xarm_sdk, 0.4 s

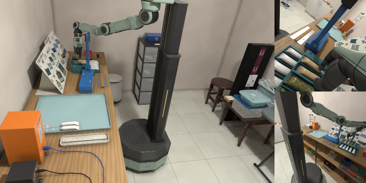R 601 -375 137, 2 -12 -99, 1 99 -11, 16, tips 20 32 149, 20 81 150, 8 53 82, -13 49 74. Base. Camera 475 1508 836, -21 -84 -50, -98 18 9
arm.set_servo_cartesian([601.4, -374.9, 136.8, -173.4, 1.0, 179.4])
arm.set_gripper_position(119)
arm.move_thumb(19.5, 31.6, 148.7)
arm.move_index(20.4, 81.2, 149.5)
arm.move_middle(8.4, 52.7, 82.1)
arm.move_ring(-13.2, 48.8, 73.8)
base.move(0.0, 0.0, 0.0)

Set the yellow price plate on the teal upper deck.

arm.set_servo_cartesian([610.4, -376.1, 139.6, -171.1, 0.7, 167.2])
arm.set_gripper_position(56)
arm.move_thumb(19.7, 38.3, 148.7)
arm.move_index(20.4, 76.6, 149.9)
arm.move_middle(8.3, 52.6, 89.6)
arm.move_ring(-13.7, 48.8, 79.6)
base.move(0.0, 0.1, 0.0)
